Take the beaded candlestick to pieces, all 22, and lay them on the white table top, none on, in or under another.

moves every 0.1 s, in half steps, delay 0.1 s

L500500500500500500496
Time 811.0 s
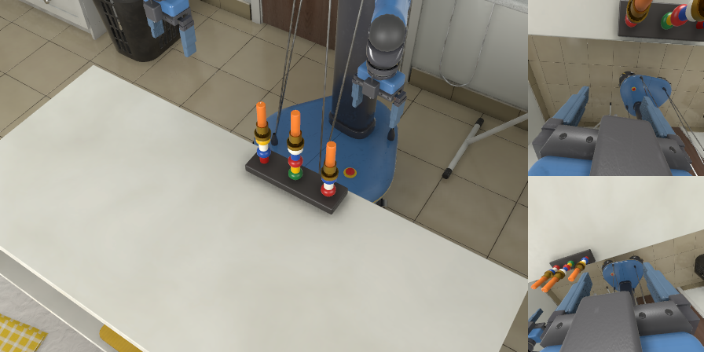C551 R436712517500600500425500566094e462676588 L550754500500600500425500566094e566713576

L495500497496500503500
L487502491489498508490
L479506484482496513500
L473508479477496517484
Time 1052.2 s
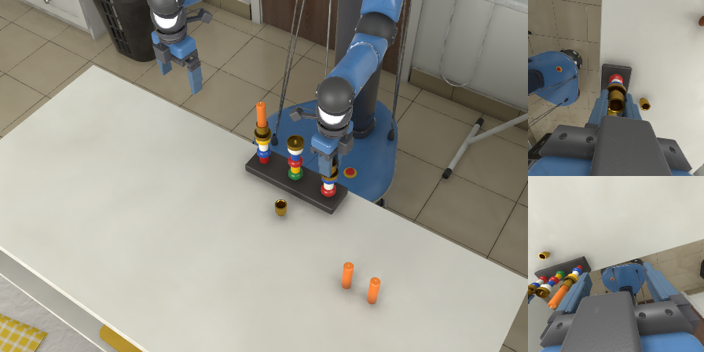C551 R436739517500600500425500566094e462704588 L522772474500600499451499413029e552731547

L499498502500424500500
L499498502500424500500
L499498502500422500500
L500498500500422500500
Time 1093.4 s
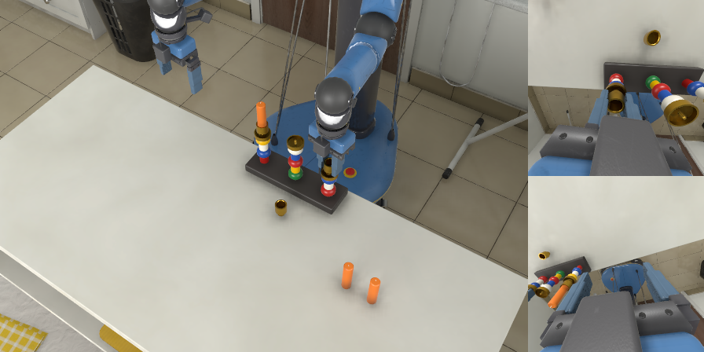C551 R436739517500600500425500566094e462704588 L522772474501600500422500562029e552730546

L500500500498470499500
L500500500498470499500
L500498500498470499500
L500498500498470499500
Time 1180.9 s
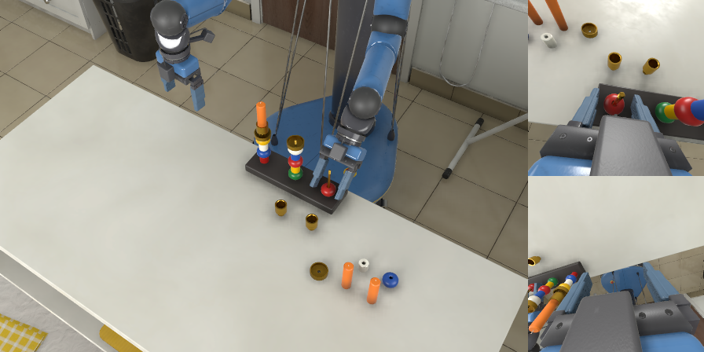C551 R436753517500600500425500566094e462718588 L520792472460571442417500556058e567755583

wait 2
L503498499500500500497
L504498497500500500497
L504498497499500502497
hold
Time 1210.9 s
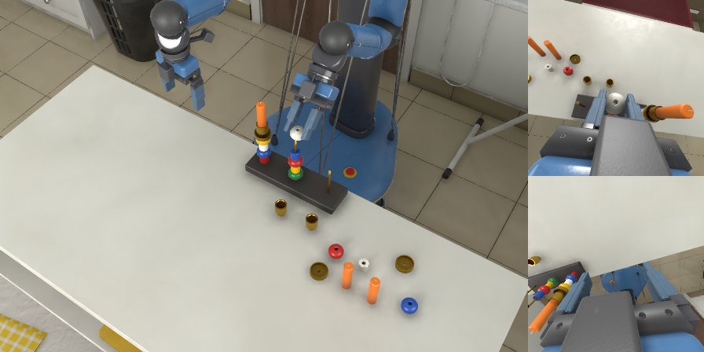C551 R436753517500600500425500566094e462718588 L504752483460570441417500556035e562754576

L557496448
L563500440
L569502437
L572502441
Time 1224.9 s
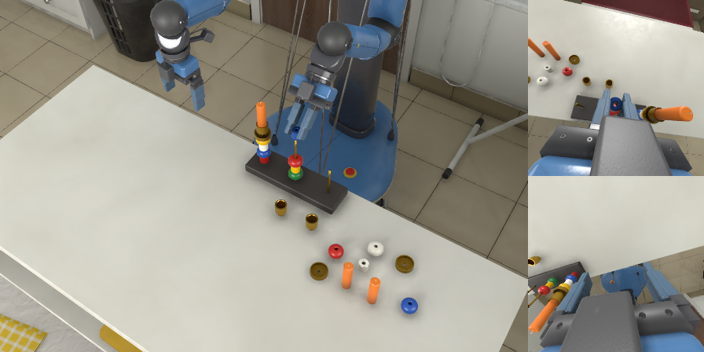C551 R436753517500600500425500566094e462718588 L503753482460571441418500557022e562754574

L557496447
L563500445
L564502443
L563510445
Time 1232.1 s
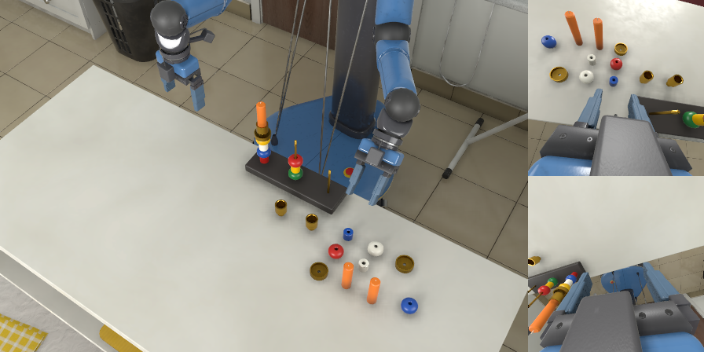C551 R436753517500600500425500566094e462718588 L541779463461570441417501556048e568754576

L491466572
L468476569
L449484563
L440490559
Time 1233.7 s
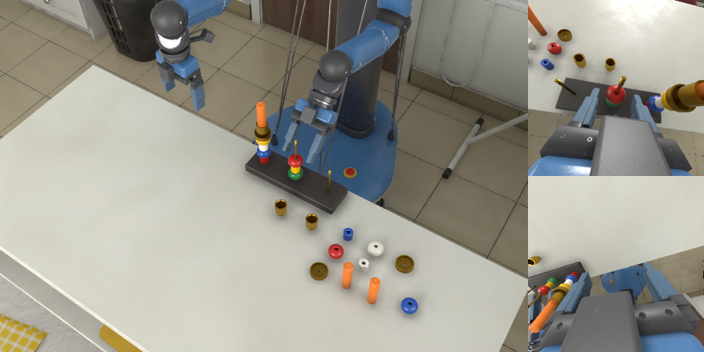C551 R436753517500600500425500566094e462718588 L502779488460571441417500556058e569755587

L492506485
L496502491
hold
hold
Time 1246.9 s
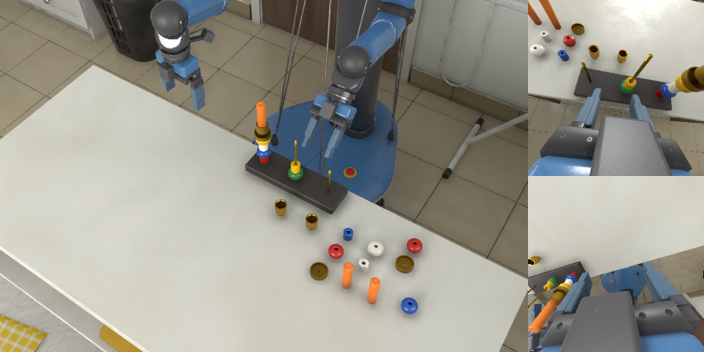C551 R436753517500600500425500566094e462718588 L512779494460570441417500556054e574754595

L465520477
L471522469
L474520468
L479514475
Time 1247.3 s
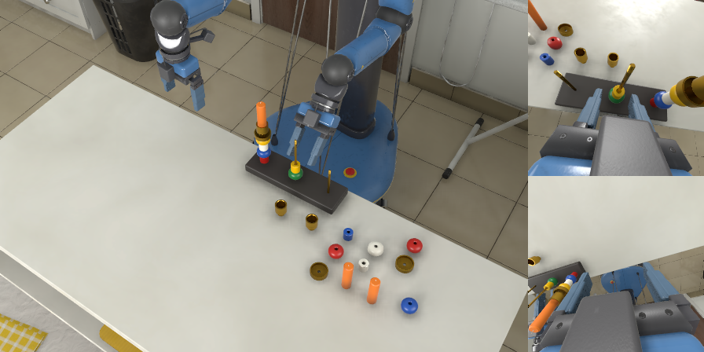C551 R436753517500600500425500566094e462718588 L504783488461570441417501556049e570755588

L487510486
L494504495
hold
hold
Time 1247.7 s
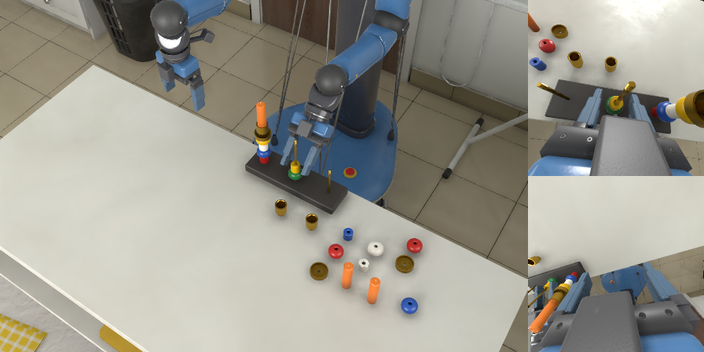C551 R436753517500600500425500566094e462718588 L501785485461570441417501556049e568755586

hold
L499502502500500500496
hold
hold
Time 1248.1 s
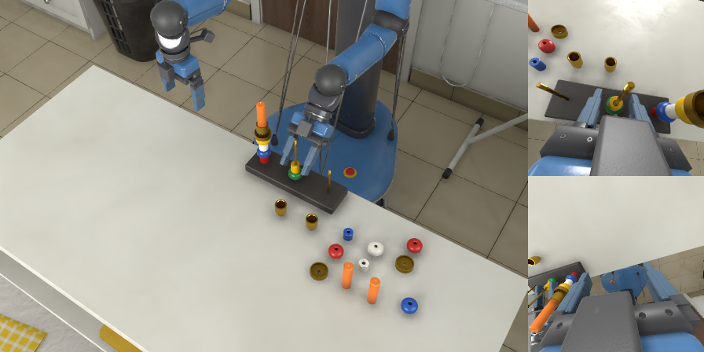C551 R436753517500600500425500566094e462718588 L501786486461570441417501556049e568755586

hold
hold
L500500500500500500497
hold
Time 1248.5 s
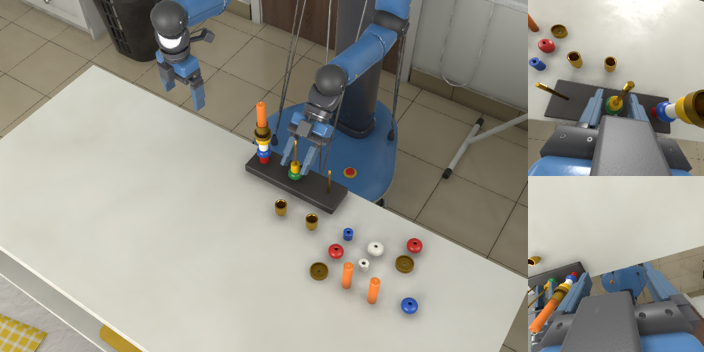C551 R436753517500600500425500566094e462718588 L501786486461570441417501556042e568755586

L500498500500500500497
hold
L500500500500500500497
hold
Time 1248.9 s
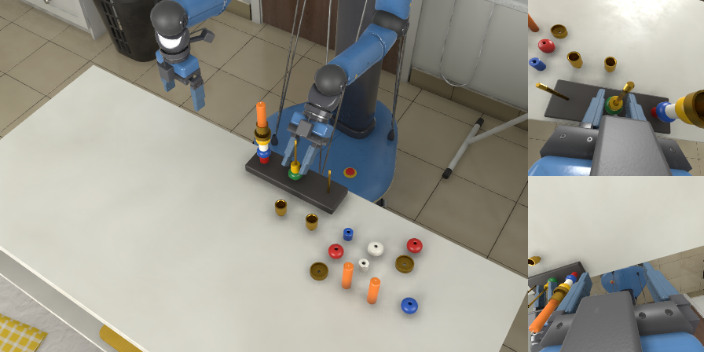C551 R436753517500600500425500566094e462718588 L501786485461571441417501556036e568755586

L500500500500500500497
hold
L500498500500500500497
hold
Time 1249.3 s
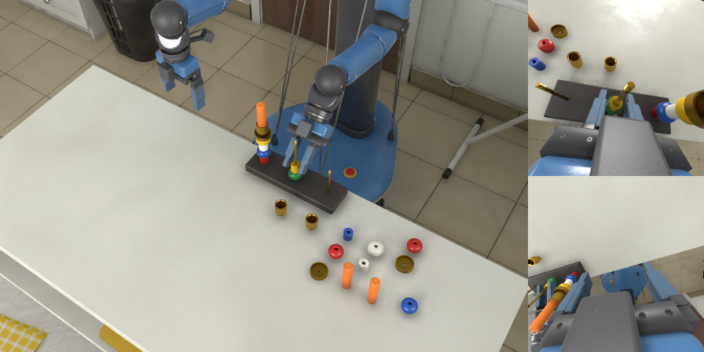C551 R436753517500600500425500566094e462718588 L501786485461571441417501556030e568755586

L499500502500500500497
hold
L500500500500500500497
hold
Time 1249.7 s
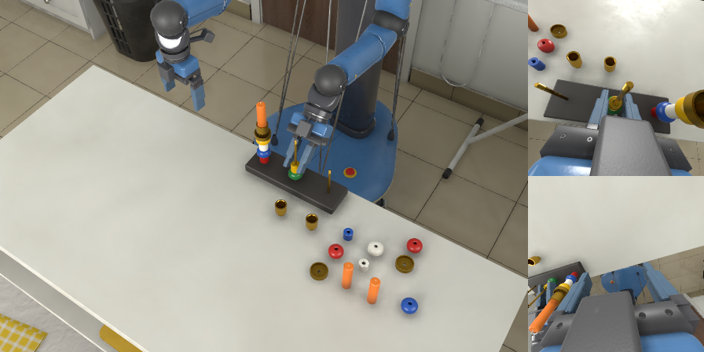C551 R436753517500600500425500566094e462718588 L501786486461571441417501556024e568755586

L502498501500500500497
hold
L500500500500500500497
hold
L500498500500500500497
L500498500500500500497
L500500500500500500497
L500500500500500500497
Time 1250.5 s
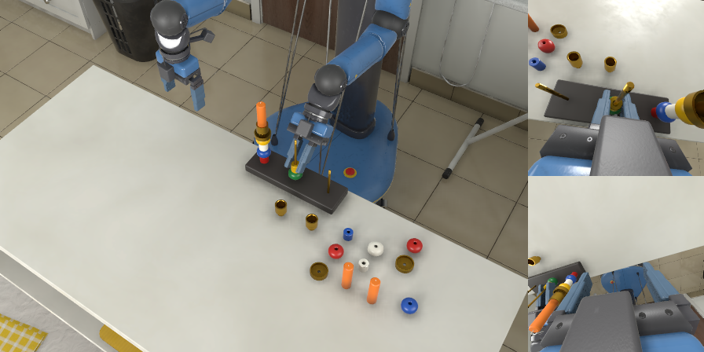C551 R436753517500600500425500566094e462718588 L501786485461571441417501556022e568755586

L500498500500500500497
L500498500500500500497
L500490500500500500497
L502480501500500500497
L502468501500500500497
L499462502500500500497
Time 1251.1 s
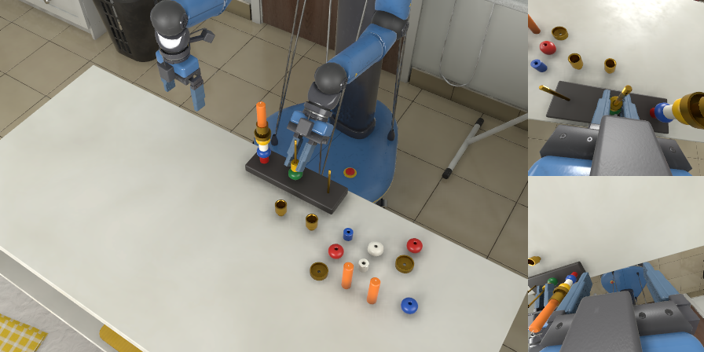C551 R436753517500600500425500566094e462718588 L501783485461571441417500556022e568755585

L500458500500500500497
L503458499500500500497
L501460498500500500497
L500460500
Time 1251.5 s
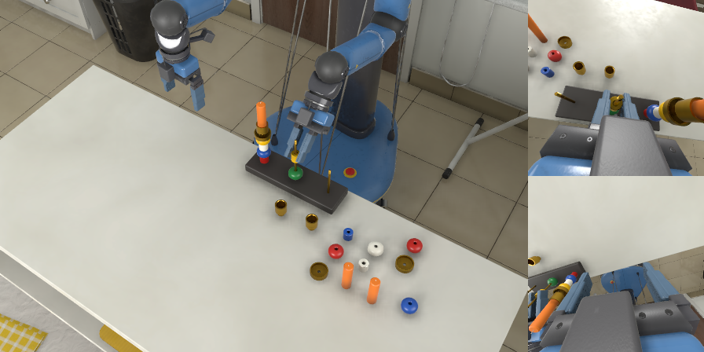C551 R436753517500600500425500566094e462718588 L501774485461571441417500556022e567755583

L500458500
L501458498
L501456498
L501456498
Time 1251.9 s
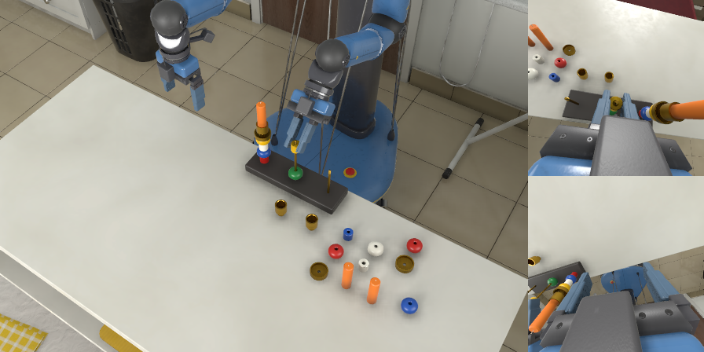C551 R436753517500600500425500566094e462718588 L501765485461571441417500556022e565754580

L500458500
L501458498
L509462491
L523472483500500500497
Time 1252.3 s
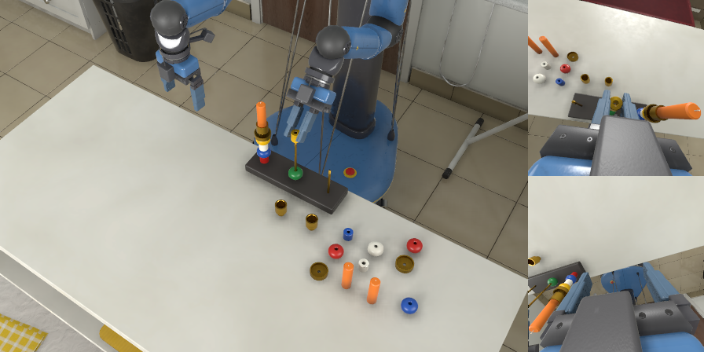C551 R436753517500600500425500566094e462718588 L502755485461571441417501556022e562754577

L543484466500500500497
L560494455
L567500450
L570502449
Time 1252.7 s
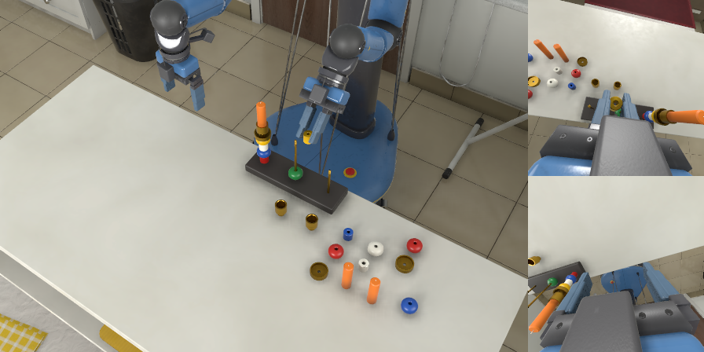C551 R436753517500600500425500566094e462718588 L512752477460571442417500556022e563753572

L570502449
L568502448
L565512449
L564524452
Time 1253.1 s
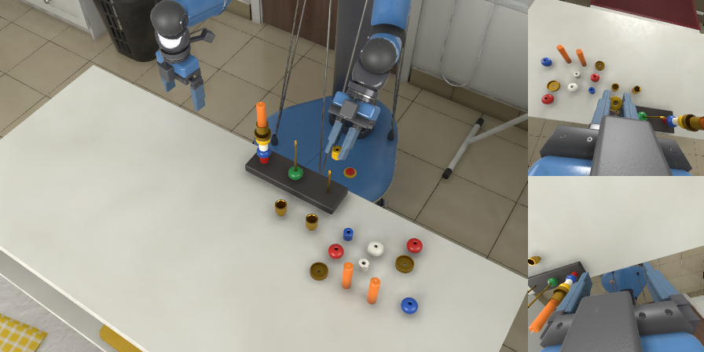C551 R436753517500600500425500566094e462718588 L527753465460571442417500556022e565752566

L561536457
L556546462
L550554465
L543562470
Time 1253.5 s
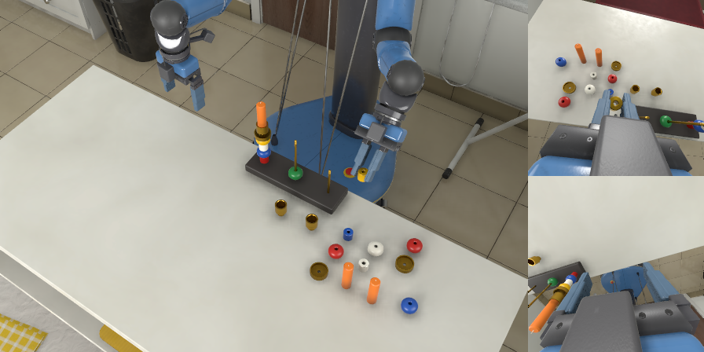C551 R436753517500600500425500566094e462718588 L540762455460571441417500556022e568752563

L541568474
L541570474
L535570476
L529566479
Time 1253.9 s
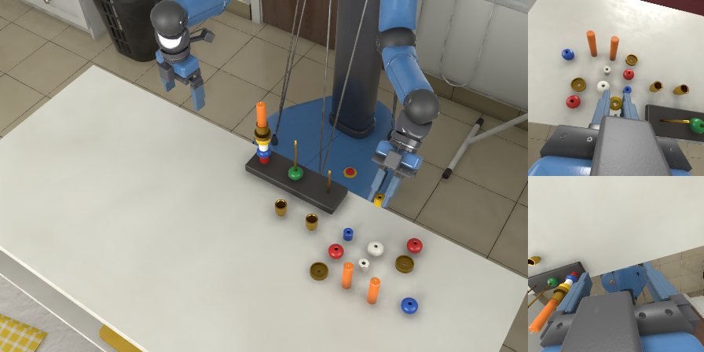C551 R436753517500600500425500566094e462718588 L549778449460571441417500556022e570751561

L520556483
L513548489
L505544496
L501542498
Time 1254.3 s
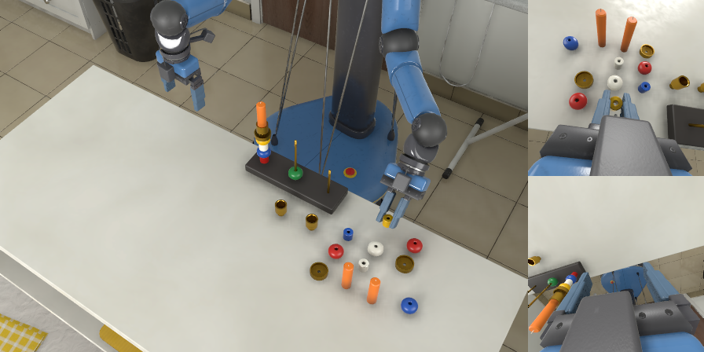C551 R436753517500600500425500566094e462718588 L553790445460571441417500556022e570751559

L500532500
L501522503
L501512503
hold
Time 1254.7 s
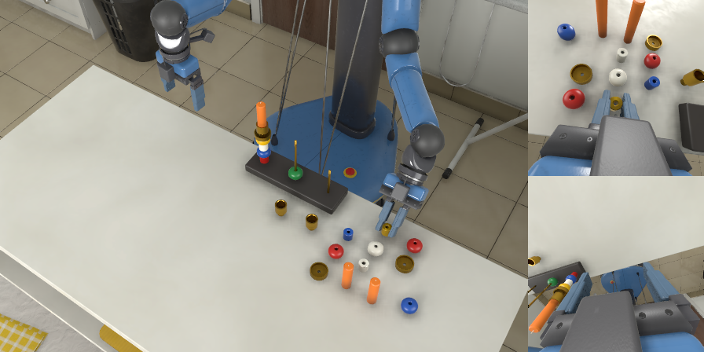C551 R436753517500600500425500566094e462718588 L553797445461571441417500556022e570751559

hold
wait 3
L500500500
L500502500
L500502500
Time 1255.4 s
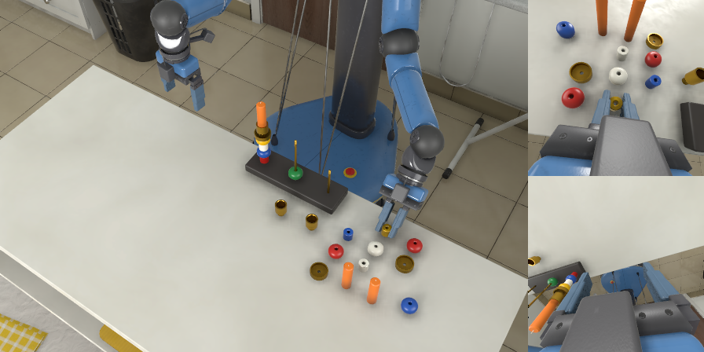C551 R436753517500600500425500566094e462718588 L553798445461571441417500556022e570751559

L500502500
L500502500
L502502501
hold
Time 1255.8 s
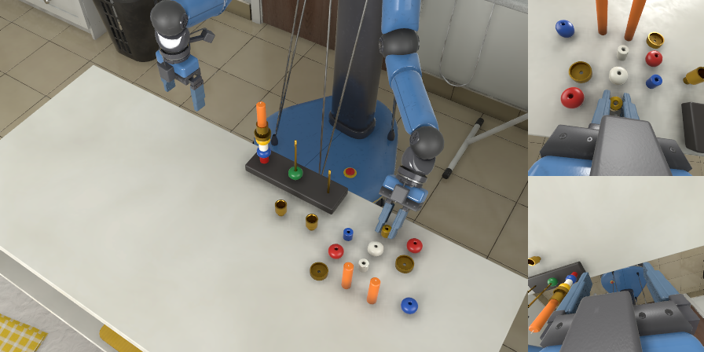C551 R436753517500600500425500566094e462718588 L553798445461571441417500556022e570751559

L500502500
hold
L500500500
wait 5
L500500500500500500526
L498500499
hold
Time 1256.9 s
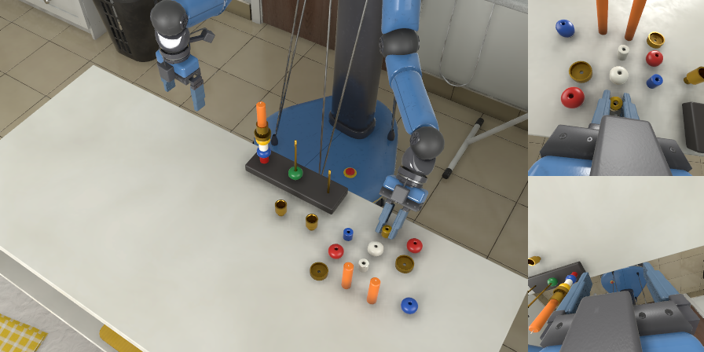C551 R436753517500600500425500566094e462718588 L553798445461571441417500556022e570751559

hold
hold
L500498500
hold
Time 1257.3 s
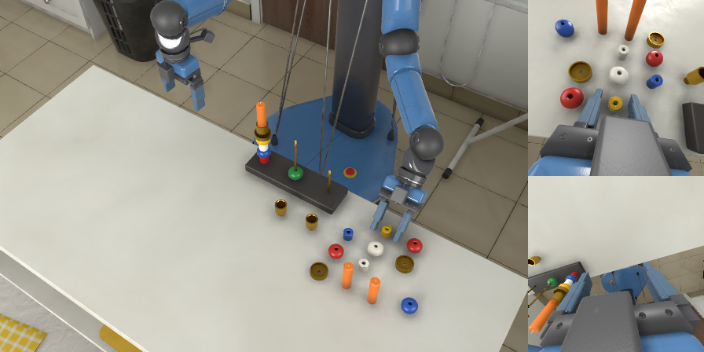C551 R436753517500600500425500566094e462718588 L553798445461571441417500556048e570751559

hold
L503494504
L505486507
L509474514
L511466517
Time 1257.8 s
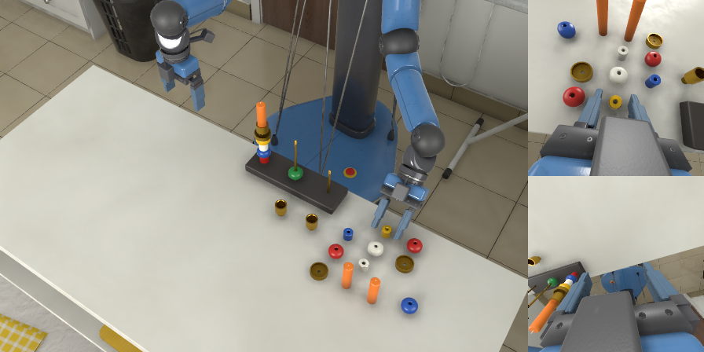C551 R436753517500600500425500566094e462718588 L554795447461571441417500556048e571751561

L511462517
L510464515
L508474511
L505484507
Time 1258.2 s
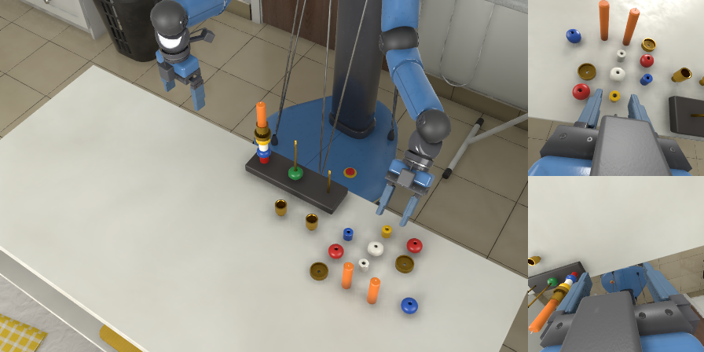C551 R436753517500600500425500566094e462718588 L557788450461571441417501556048e571752564

hold
hold
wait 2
L498498508
L492496519
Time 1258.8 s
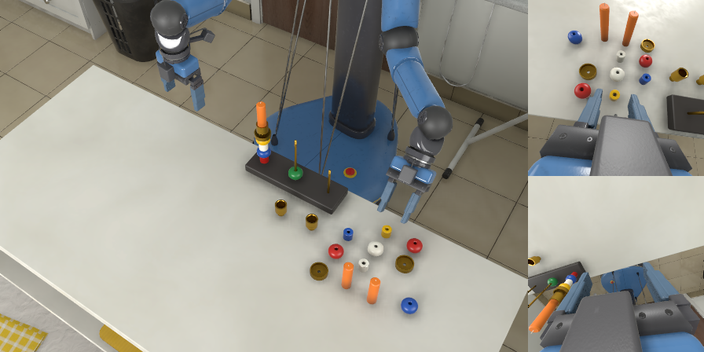C551 R436753517500600500425500566094e462718588 L557787450461571441417501556048e571752565

L485492533
L478490550
L469488563
L461486570
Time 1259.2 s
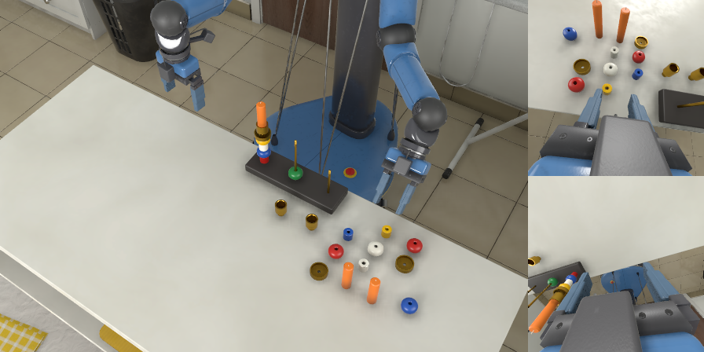C551 R436753517500600500425500566094e462718588 L552785461461571441417501556048e569754575

L454490566
L448494561
L442496555
L436498552
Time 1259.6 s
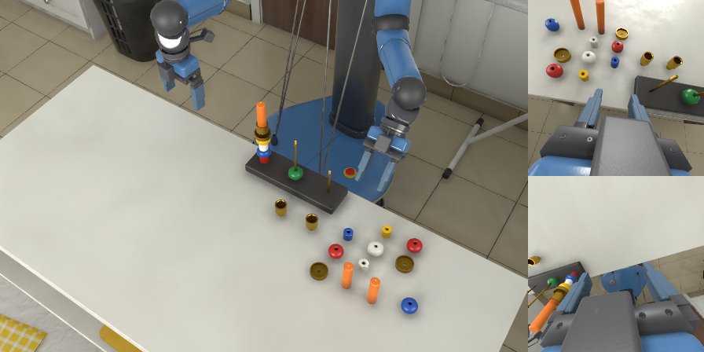C551 R436753517500600500425500566094e462718588 L542783474461571441417501556048e569755589

L435498551
L435498550499502502503
L435498547
L431500545502500501508
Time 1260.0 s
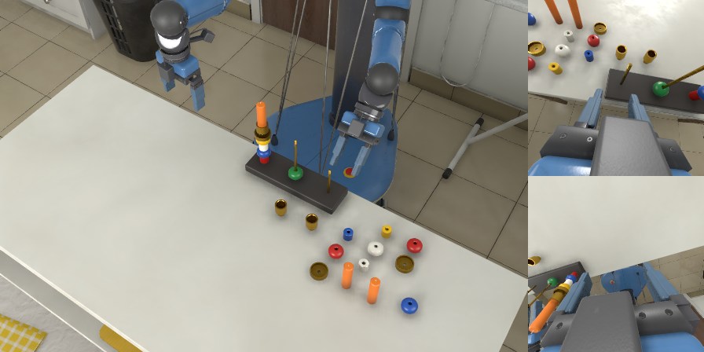C551 R436753517500600500425500566094e462718588 L528783485460570441417501556048e572754597

L429506544
L432508539500500500510
L441512521
L452516502
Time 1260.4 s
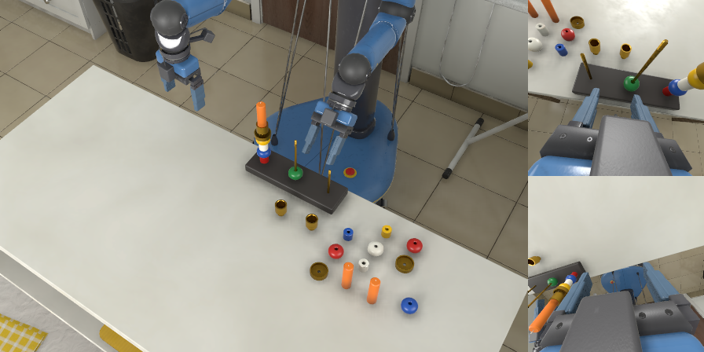C551 R436753517500600500425500566094e462718588 L513784494461571441417501556058e575754597

L462518487
L470518475
L476520469
L480518469
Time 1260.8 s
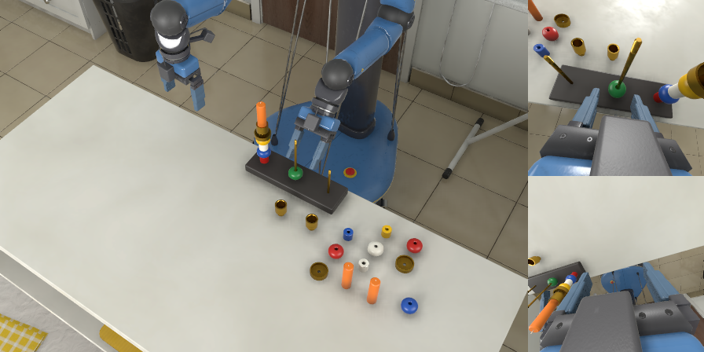C551 R436753517500600500425500566094e462718588 L504789490461571441417501556058e571755590

L485514476
L491508484
L495504493
hold
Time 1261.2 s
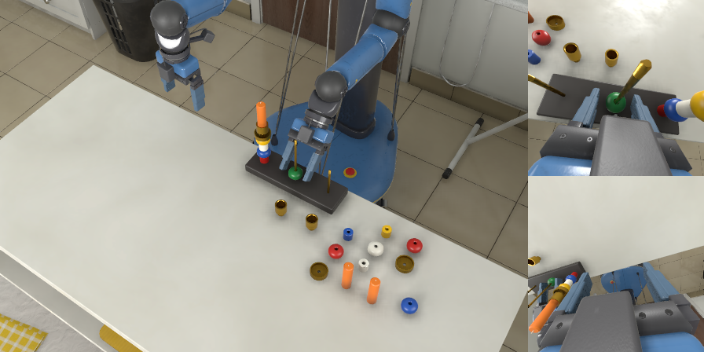C551 R436753517500600500425500566094e462718588 L501792485461571441417500556058e569755586

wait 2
L500498500500500500497
L500498500500500500497
L500500500500500500497
L502500501500500500497
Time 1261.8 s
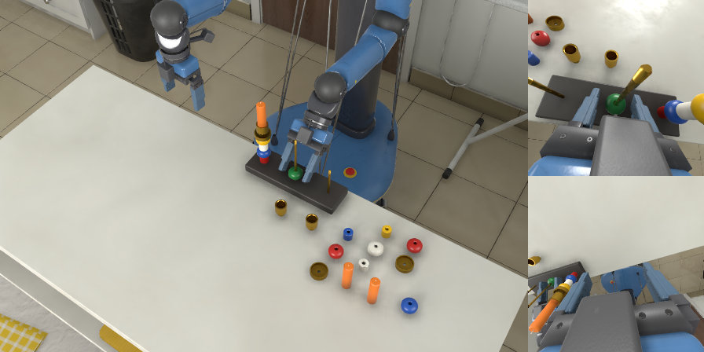C551 R436753517500600500425500566094e462718588 L501792485461571441417500556055e569755586

L502498501500500500497
hold
L500500500500500500497
hold
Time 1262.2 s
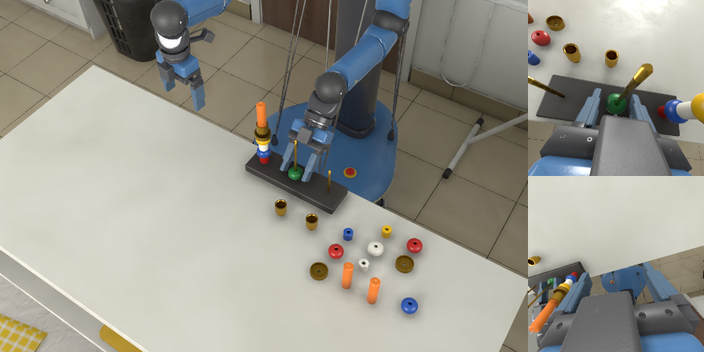C551 R436753517500600500425500566094e462718588 L501792485461571441417500556049e569755586

L500500500500500500497
hold
L500498500500500500497
hold
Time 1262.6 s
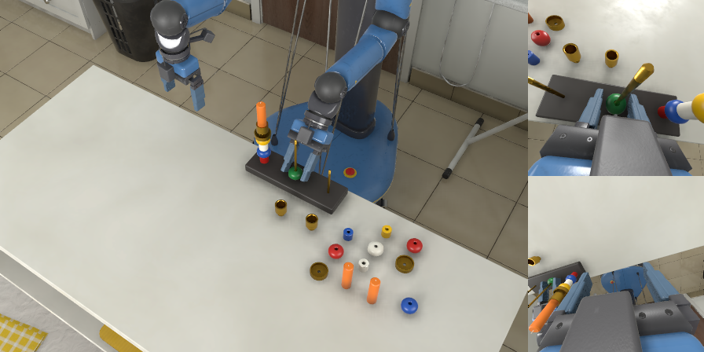C551 R436753517500600500425500566094e462718588 L501792485461571441417500556043e569755586

L500500500499500502497
hold
L499500502500500500497
hold
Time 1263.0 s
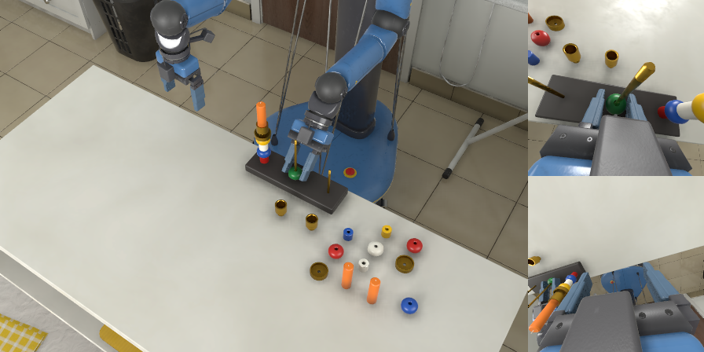C551 R436753517500600500425500566094e462718588 L501792485460570441417500556037e569755586

L500498500500500500497
hold
L500498500500500500497
hold
L500500500500500500497
L502500501500500500497
L502500501500500500497
L500500500500500500497
L500500500500500500497
L500494500500500500497
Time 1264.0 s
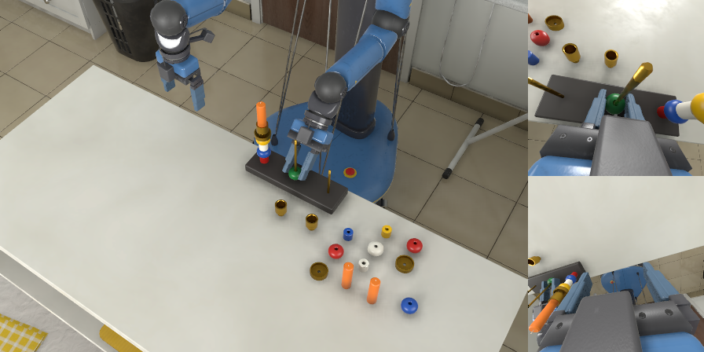C551 R436753517500600500425500566094e462718588 L501792485460571441417500556035e569755586

L500484500500500500497
L500472500500500500497
L500464500500500500497
L500460500500500500497
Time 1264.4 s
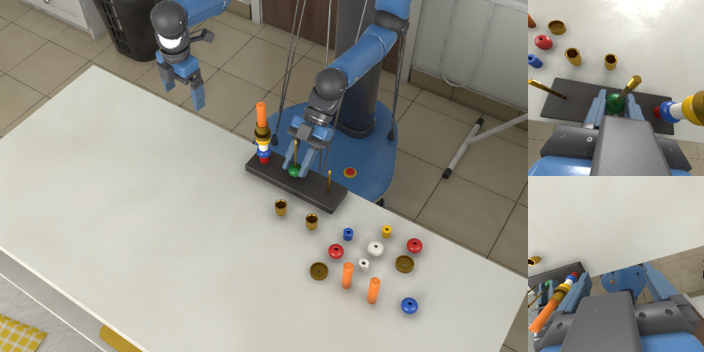C551 R436753517500600500425500566094e462718588 L501786485460571441417500556035e568755586

L500458500500500500497
L500458500500500500497
L499460502500500500497
L499458502500500500497
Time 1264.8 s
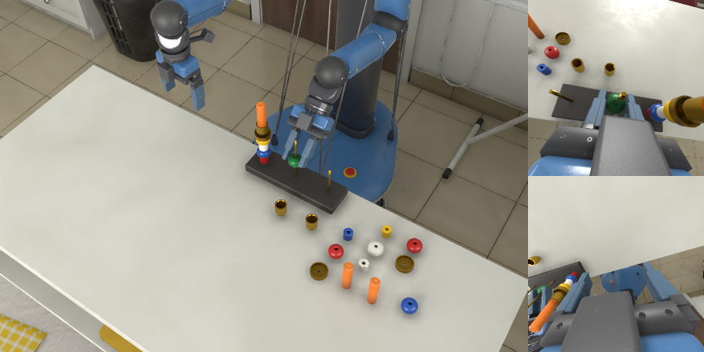C551 R436753517500600500425500566094e462718588 L501777486460571441417500556035e568755585

L499456502500500500497
L500456500500500500497
L501456498
L501456498
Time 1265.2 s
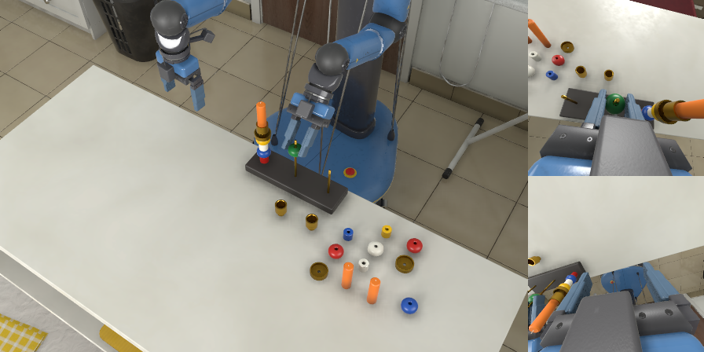C551 R436753517500600500425500566094e462718588 L501767486460571441417500556035e566755582

L499456497
L499458497
L501458498
L505460496
